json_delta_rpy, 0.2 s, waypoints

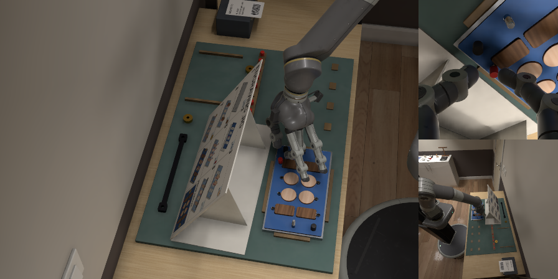R 472 196 75, 4 19 -98, -88 47 6, 22, tips 0 -24 176, 30 124 157, 0 22 178, -30 124 157. Base. Camera 86 1221 1487, 32 -53 -78, -88 -47 -4

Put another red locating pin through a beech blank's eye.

{"arm": {"position": {"x": 14.0, "y": -46.9, "z": 8.5}, "rotation": {"roll": 0.2, "pitch": 0.0, "yaw": -0.8}, "thumb": {"thumb_x": 0.0, "thumb_y": 0.1, "thumb_z": 0.0}, "middle": {"middle_x": 0.0, "middle_y": 0.7, "middle_z": 0.0}, "ring": {"ring_x": 0.0, "ring_y": -0.2, "ring_z": 0.6}}, "base": {"forward": -0.1, "left": 0.0, "turn_left": 0.0}}
